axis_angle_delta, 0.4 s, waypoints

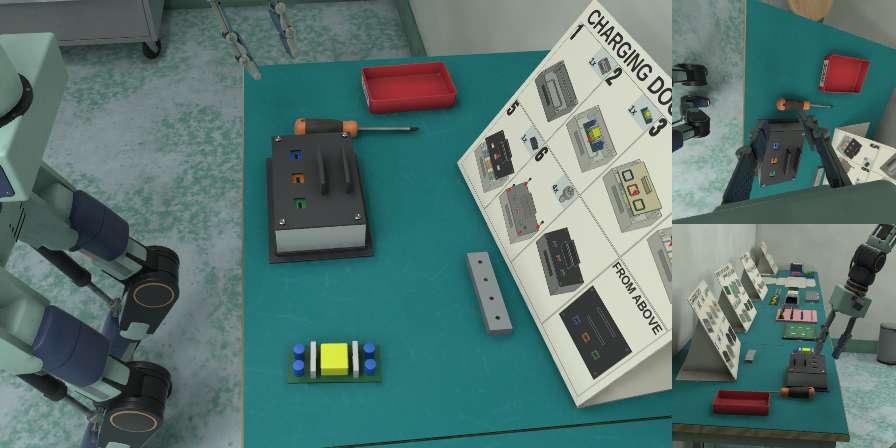R 409 124 157, 33 -2 -94, 87 40 30, 51. Base. Camera 435 -707 687, 6 67 -74, 100 -8 0

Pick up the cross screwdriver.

position: -0.6 5.4 -1.1; rotation: -0.38 -0.14 0.91 33.9
base: 0.0 0.0 0.0
